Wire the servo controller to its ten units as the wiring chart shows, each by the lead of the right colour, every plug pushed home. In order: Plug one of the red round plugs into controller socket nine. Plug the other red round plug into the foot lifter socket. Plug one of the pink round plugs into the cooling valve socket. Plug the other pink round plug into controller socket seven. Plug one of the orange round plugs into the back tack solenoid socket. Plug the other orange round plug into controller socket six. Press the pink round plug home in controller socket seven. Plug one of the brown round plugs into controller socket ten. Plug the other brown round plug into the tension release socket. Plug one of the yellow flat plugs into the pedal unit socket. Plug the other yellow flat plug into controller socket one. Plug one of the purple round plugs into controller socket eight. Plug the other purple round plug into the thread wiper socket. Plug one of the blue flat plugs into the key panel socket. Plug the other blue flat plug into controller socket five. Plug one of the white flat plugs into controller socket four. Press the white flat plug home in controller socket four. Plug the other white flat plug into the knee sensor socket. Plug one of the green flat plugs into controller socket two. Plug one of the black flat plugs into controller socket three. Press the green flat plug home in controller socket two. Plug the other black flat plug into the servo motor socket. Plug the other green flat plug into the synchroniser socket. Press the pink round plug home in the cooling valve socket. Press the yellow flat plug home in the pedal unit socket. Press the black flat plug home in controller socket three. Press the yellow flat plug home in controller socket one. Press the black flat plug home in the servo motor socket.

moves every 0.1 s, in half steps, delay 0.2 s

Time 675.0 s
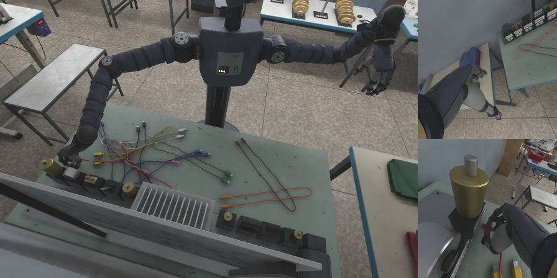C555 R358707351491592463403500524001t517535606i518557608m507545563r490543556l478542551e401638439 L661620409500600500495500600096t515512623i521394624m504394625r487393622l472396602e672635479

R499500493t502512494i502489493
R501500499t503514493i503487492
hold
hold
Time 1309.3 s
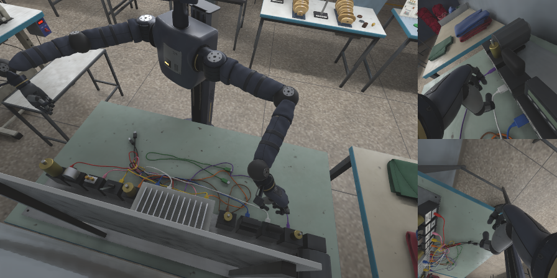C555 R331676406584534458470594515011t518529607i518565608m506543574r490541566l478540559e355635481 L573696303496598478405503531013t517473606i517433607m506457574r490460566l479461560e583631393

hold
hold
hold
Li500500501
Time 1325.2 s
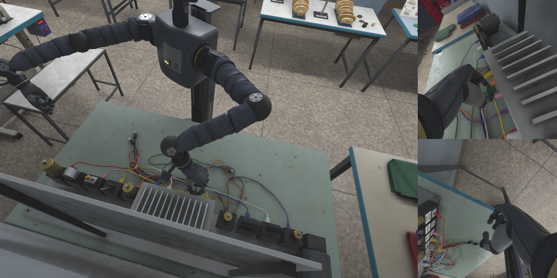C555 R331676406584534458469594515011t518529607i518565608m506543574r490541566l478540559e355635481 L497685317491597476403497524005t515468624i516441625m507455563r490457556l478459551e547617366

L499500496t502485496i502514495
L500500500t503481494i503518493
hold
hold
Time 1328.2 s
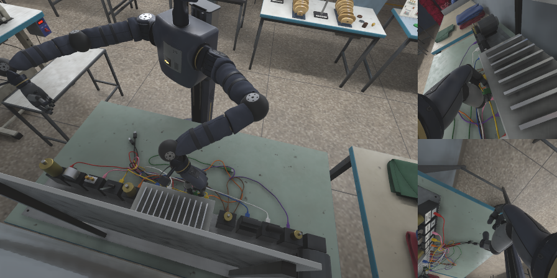C555 R331675407584534458469594515011t518529607i518565608m506543574r490541566l478540559e355635481 L497685314492597476403497523002t508465623i516441626m507455563r490457556l478459551e544616364

L494502486
L494502486t513468485
L494502486
L494502486
L496502484
hold
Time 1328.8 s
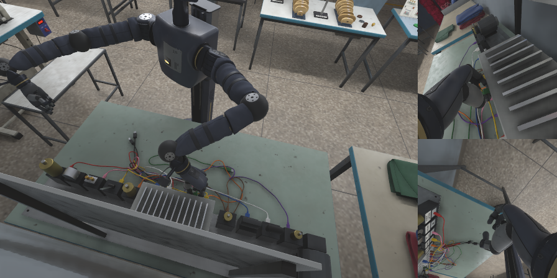C555 R331675407584534458469594515011t518529607i518565608m506543574r490541566l478540559e355635481 L497685313492597476403497523002t507465623i516441626m507455563r490457556l478459551e544616364

L494502486
hold
hold
hold
Lt514468485i507534481
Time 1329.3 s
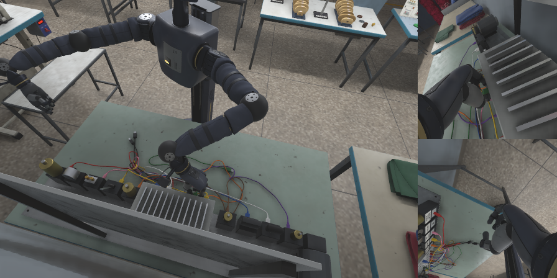C555 R331675407584534458469594515011t518529607i518565608m506543574r490541566l478540559e355635481 L496685313492597476403497523002t507465623i516441626m507455563r490457556l478459551e543616364

L496500490t509481494i504520492
L496500493t501498500i501502500
L499502496t500501500i499499500
L499502501t500503500i497498500
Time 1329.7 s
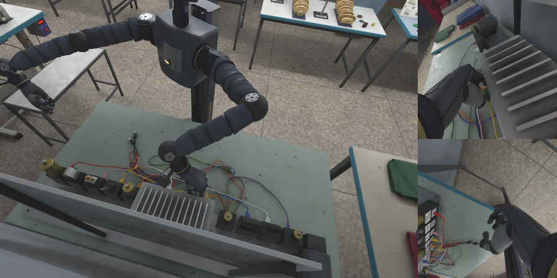C555 R331675407584534458469594515011t518529607i518565608m506543574r490541566l478540559e355635481 L496685313492597476403497523003t507466623i519441626m507455563r490457556l478459551e544616364

L501502510t501503499i499497499
L503502514t502504500i498496499m500500502r500501502l500501501
L504502516t504503501i498496499m500501505r500502504l500501503
L504502516t505502502i499498500m500501504r500501503l501503504
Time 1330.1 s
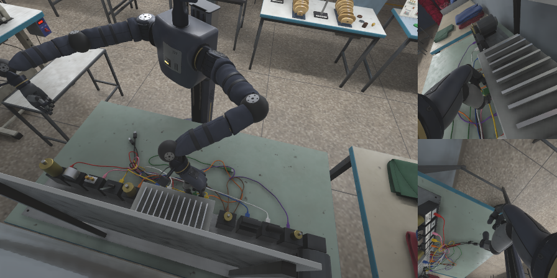C555 R331676406584534458470594515011t518529607i518565608m506543574r490541566l478540559e355635481 L496685314491597476403497524009t508470623i516437625m507455563r490457556l478459551e545617365

L504502516t505501501m499501507r500501506l501501505
L503502514m499500504
L503502511t502500500m500499504r500501505l500500502
Lm500500502l500500502
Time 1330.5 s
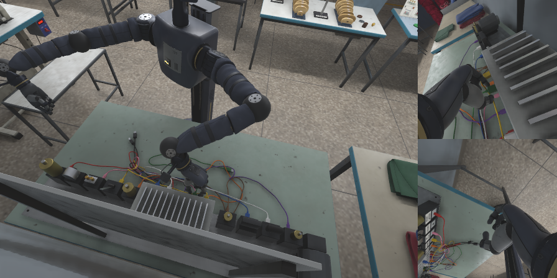C555 R331676406584534458470594515011t518529607i518565608m506543574r490541566l478540559e355635481 L497686317491597476403497524012t513472624i515434625m506457570r490459563l479461557e547617365

Lt501500500m500500502
Lm500500502l500500502
Lm500500502
Lt500496500i500505500
hold
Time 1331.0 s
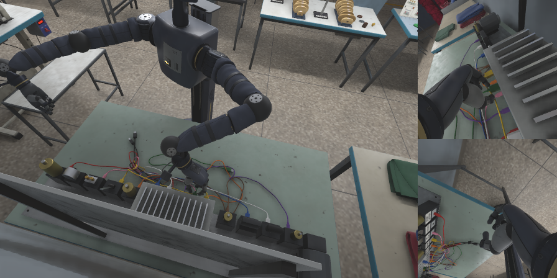C555 R331676406584534458469594515011t518529607i518565608m506543574r490541566l478540559e355635481 L497686318491597476403497524012t515472624i515434625m506457573r491460566l479461559e547617366

Lt500496500i500506500
Lt500496500i501506500
Li500501499
L499500499i501505498
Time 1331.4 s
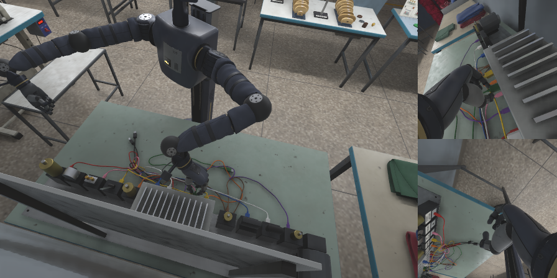C555 R331676406584534458469594515011t518529607i518565608m506543574r490541566l478540559e355635481 L497686318491597476403497524005t515468624i515439626m506457574r491460566l479461559e547617366

L499500493t501489496i502514495m500500498r500500498l500500499
L497498489t503481493i504522492m500500497r500500497l501500497
L496498487t504477491i505525490m500500497
Lm500500497r500500497l501499497
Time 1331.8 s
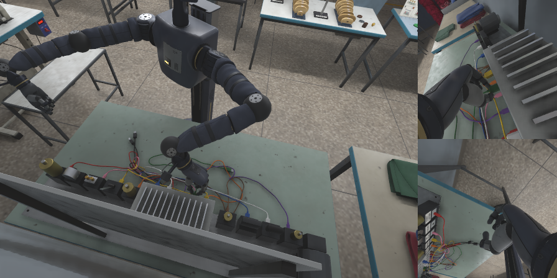C555 R331676407584534458469594515011t518529607i518565608m506543574r490541566l478540559e355635481 L497686317491597476403497523003t513466624i516441625m506457572r491460564l479461558e546617365

L494500489m500500497r500500497
L494500486t506478492m500500497l500500498
Lm500500497r499500497l500500498
hold
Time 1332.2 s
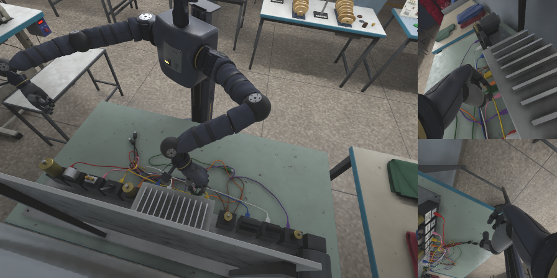C555 R331675407584534458469594515011t518529607i518565608m506543574r490541566l478540559e355635481 L497686317492597477403497523002t512466624i516441626m507456569r491460561l479460555e546617365

L496500487t509478492m500500497r500499497l500499498
L494500486
Li505524490m500500497l500499498
hold
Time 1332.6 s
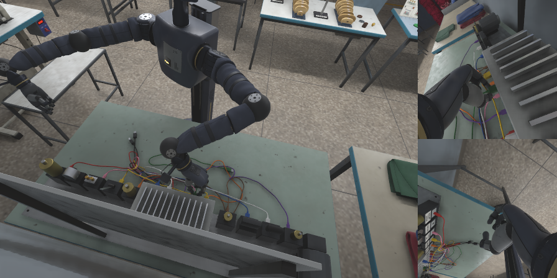C555 R331675407584534458469594515011t518529607i518565608m506543574r490541566l478540559e355635481 L497686317492597477403497523003t511466624i515441626m507456565r490459557l479459552e546617365

L496502484m500499498r499499499l500499499
hold
L496500484t511478491r499498499
hold
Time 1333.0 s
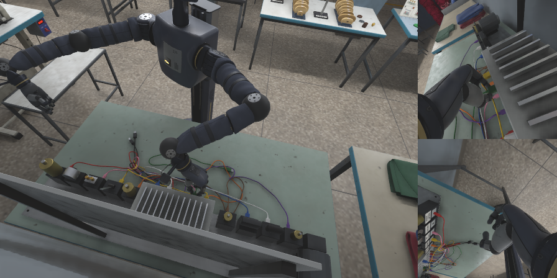C555 R331675407584534458469594515011t518529607i518565608m506543574r490541566l478540559e355635481 L497686316492597477403497523003t511466624i515441626m507455563r490458556l478458551e545617365

L494502483
hold
L494500483t507478492i505524489
L494500483
L494500483
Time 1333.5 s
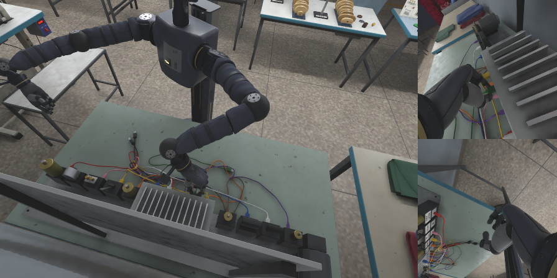C555 R331675407584534458469594515011t518529607i518565608m506543574r490541566l478540559e355635481 L497686316492597477403497523004t511466623i516441626m507455563r490457556l478458551e545617365

hold
L496502484
L494502483
hold
hold
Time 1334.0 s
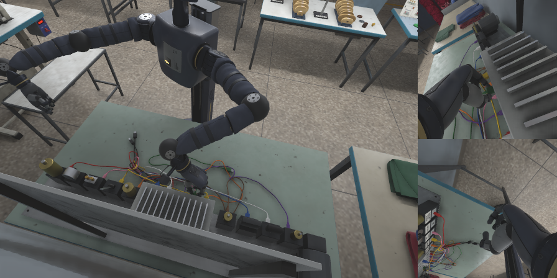C555 R331675407584534458469594515011t518529607i518565608m506543574r490541566l478540559e355635481 L497686315492597477403497523003t508466623i516441625m507455563r490457556l478458551e545617365

Lt511478492
L496500484
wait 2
L496502484t512477492i504523490
hold
L494500486
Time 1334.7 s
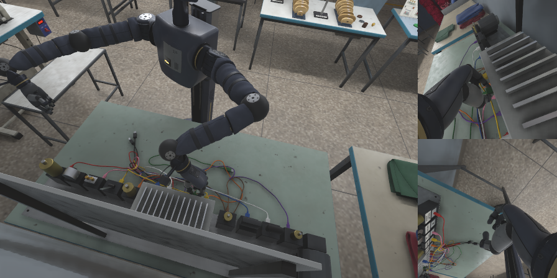C555 R331675407584534458469594515011t518529607i518565608m506543574r490541566l478540559e355635481 L497686315492597477403497523004t508467623i516441625m507455563r490457556l478458551e544617365

L494500486
hold
Lt512477491i500524489
hold
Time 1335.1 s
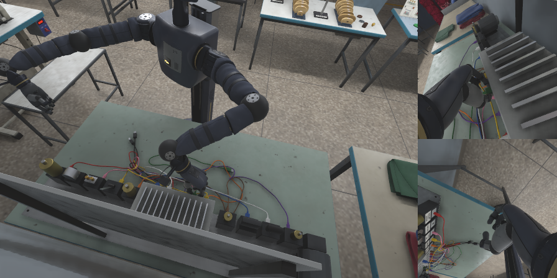C555 R331675407584534458469594515011t518529607i518565608m506543574r490541566l478540559e355635481 L497686314492597477403497523004t509467623i520441626m507455563r490457556l478458551e544617364

hold
L496500487t513469486i503531484
L496500484t514465483i504534480
Li505534481
L494500486
Lt515464482i507533482
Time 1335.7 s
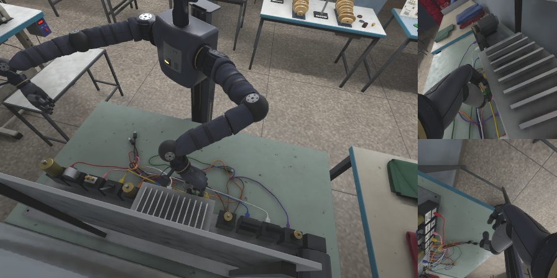C555 R331675407584534458469594515011t518529607i518565608m506543574r490541566l478540559e355635481 L496686314492597477403497523003t509467623i516442625m507455563r490457556l478458551e544617364

L496502484
L494502483
L494500483
Lt510466484i508535481
L496502482
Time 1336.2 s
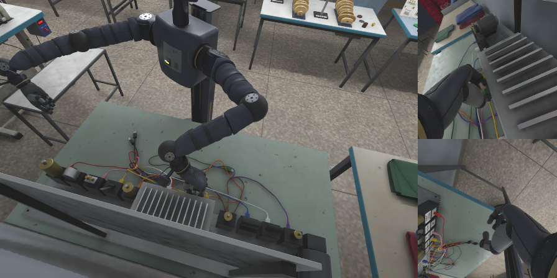C555 R331675407584534458469594515011t518529607i518565608m506543574r490541566l478540559e355635481 L496686313492597477403497523003t509466623i516442625m507455563r490457556l478458551e543617364

hold
hold
L494502483
hold
hold
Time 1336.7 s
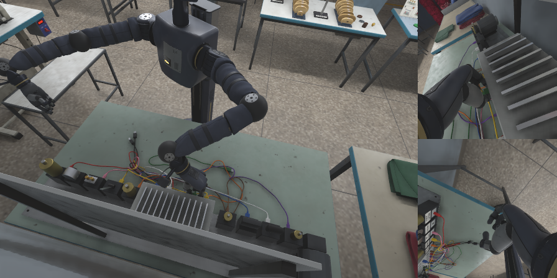C555 R331675407584534458469594515011t518529607i518565608m506543574r490541566l478540559e355635481 L496686313492597477403497523003t507466623i516442625m507455563r490457556l478458551e543617364

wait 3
L496502487
L497502491
L500502497
L499502501
L500502506
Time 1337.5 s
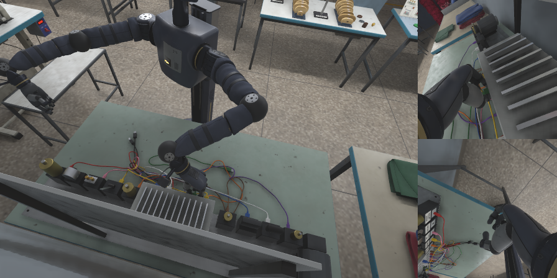C555 R331676407584534458469594515011t518529607i518565608m506543574r490541566l478540559e355635481 L496686313492597476403497523003t508466623i516442625m507455563r490457556l478458551e544617364

L501500507
L500500508t509466483i507535480
L500500508
hold
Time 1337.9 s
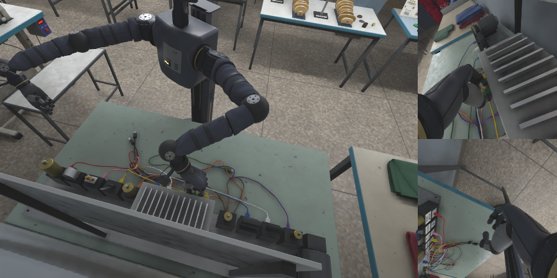C555 R331676406584534458470594515011t518529607i518565608m506543574r490541566l478540559e355635481 L496686314491597475403497523003t510467623i516442625m507455563r490457556l478458551e545617365

L500500506
hold
Lt507466484
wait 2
L501500504
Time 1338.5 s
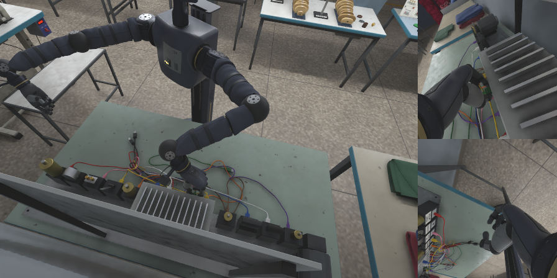C555 R331676406584534458469594515011t518529607i518565608m506543574r490541566l478540559e355635481 L496686314491596475403497523003t510466623i517442625m507455563r490457556l478458551e545617365

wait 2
L501500507t504480493i503521491
L500500508t500498500i500502500
L500500508t499501500i499499500
L501498507t499502499i498498499
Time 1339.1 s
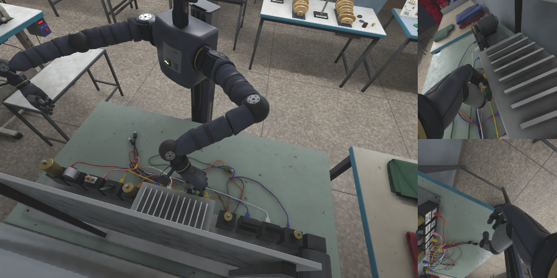C555 R331676406584534458469594515011t518529607i518565608m506543574r490541566l478540559e355635481 L497686314491597476403497523004t511467623i520441626m507455563r490457556l478458551e545617365

L501494507t499503499i499498499
L500490506t501506500i499494499m500501502r500501502l500501501
L501484504t503505501i498493500m500501506r500501504l501502503
L503480506t504503501i498496500l501502506
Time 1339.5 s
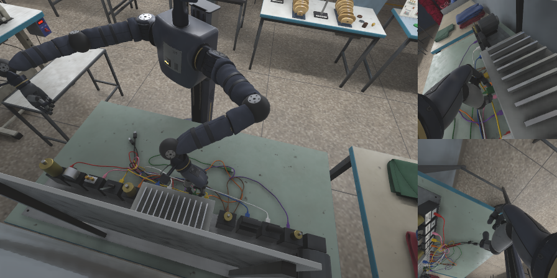C555 R331676406584534458470594515011t518529607i518565608m506543574r490541566l478540559e355635481 L497685316491597476403497524009t510470623i518438625m507455563r490457556l478458551e546617365

L503476506m500500506r500501506l500500504
L503474509m499500506l500500502
L506472514t501500500r500501505l500500502
L506472517m500500502r500500502
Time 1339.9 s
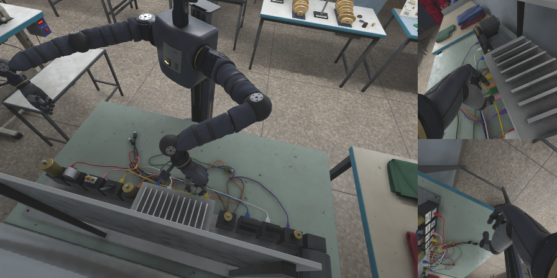C555 R331676406584534458470594515011t518529607i518565608m506543574r490541566l478540559e355635481 L497680317491597476403497524015t514474624i515432625m507457570r490459562l478460556e548616366

L507478521m500500501r500500502l500500502
L504484524m500500501
L503490517
hold
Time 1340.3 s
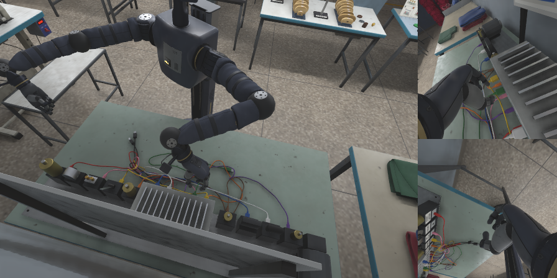C555 R331676406584534458470594515011t518529607i518565608m506543574r490541566l478540559e355635481 L498675321491597476403497524015t514474624i515432625m506457573r490460566l478460558e551616368

Ll501501501
hold
Lt501504500i500496500
L499500510499496499500
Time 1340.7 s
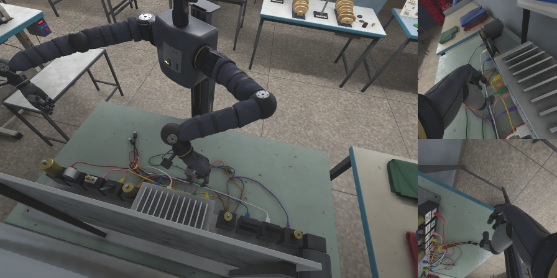C555 R331676406584534458470594515011t518529607i518565608m506543574r490541566l478540559e355635481 L498674322491597476403497524015t514474624i515432625m506457574r490460566l479461559e551616368

L497500520499490499500
L496498530499482499500
L496496535496476499500
L494494545496470499500
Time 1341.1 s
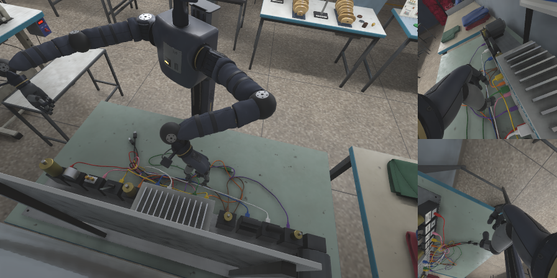C555 R331676406584534458469594515011t518529607i518565608m506543574r490541566l478540559e355635481 L498674325493596475402498519020t515478624i516428625m506457574r490460566l479461560e550615367

L494494554497466497500e476486493
L491494557499464499500e472476494
L488492557496462499500e467468496
L490494555497462497500e465468496
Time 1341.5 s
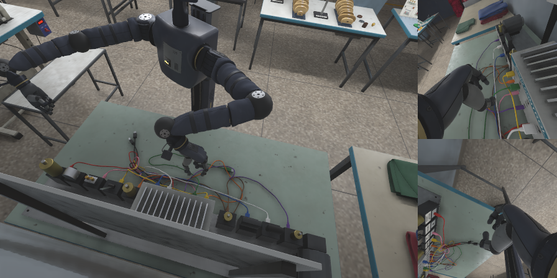C555 R331676406584534458469594515011t518529607i518565608m506543574r490541566l478540559e355635481 L497673335501596471400500496021t515478624i516428625m506457574r490460566l479461560e545613366

L487496552500462497500e465474496
L481498547501462499500e463484494
L476500541503462497500
L473502535503464497500
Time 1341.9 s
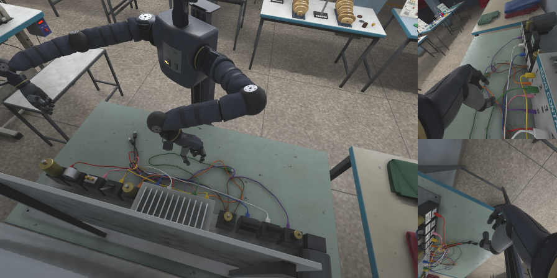C555 R331676406584534458469594515011t518529607i518565608m506543574r490541566l478540559e355635481 L495672346510595470405501469021t515478624i516428625m506457574r490460566l479461560e537607365

L472502531504464499500
L469504528504464499500
L466506525504462499500
L466508525506462500500
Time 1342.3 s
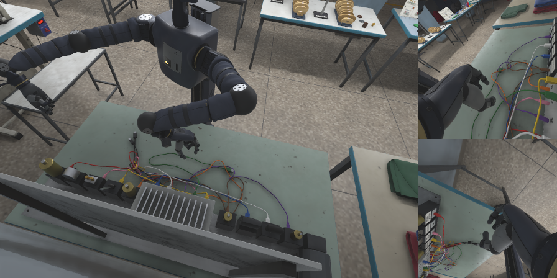C555 R331676406584534458469594515011t518529607i518565608m506543574r490541566l478540559e355635481 L489673354520595476417503444021t515478624i516428625m506457574r490460566l479461560e529607363

L467508524507464499500
L470508524506464497500
L469506525504464499500
L467506524504464499500e477502497
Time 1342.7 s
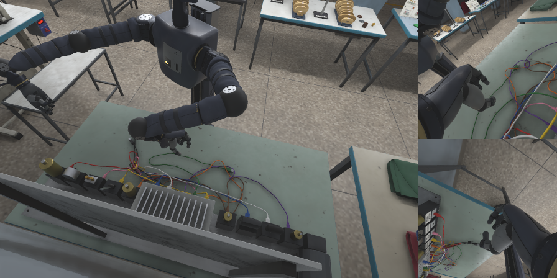C555 R331676406584534458469594515011t518529607i518565608m506543574r490541566l478540559e355635481 L482674360526595486435507424021t515478624i516428625m506457574r490460566l479461560e522608361

L466508522504464499500e480502497
L466508522506464500500e484506498
L467508524506464500500
L469506522504464499500
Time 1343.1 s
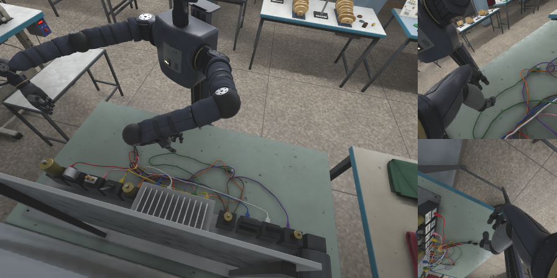C555 R331676406584534458469594515011t518529607i518565608m506543574r490541566l478540559e355635481 L475676365530595497458510410021t515478624i516428625m506457574r490460566l479461560e518609361

L467506524504464499500
L467508524504464499500
L467508524504462499500
L467508524504462499500
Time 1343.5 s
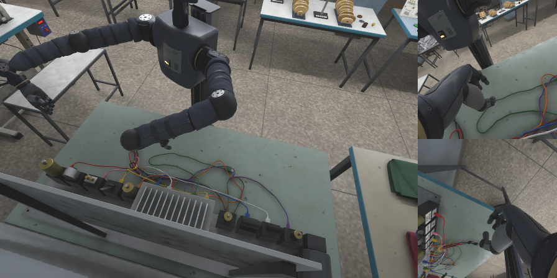C555 R331676406584534458469594515011t518529607i518565608m506543574r490541566l478540559e355635481 L468677371531595508484514402021t515478624i516428625m506457574r490460566l479461560e516611360

L469508522504464499500
L469508522504464499500
L469508522504464501500
L469510520504464501500
